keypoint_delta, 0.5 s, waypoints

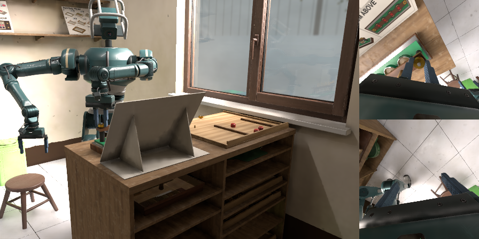R -749 561 1493, 0 100 0, -99 0 -14, 110. L -326 338 1241, 0 100 0, -100 0 10, 27. Base. Camera 1244, 0 25 97, 100 -2 0

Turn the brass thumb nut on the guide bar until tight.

L500500500508500512492500488
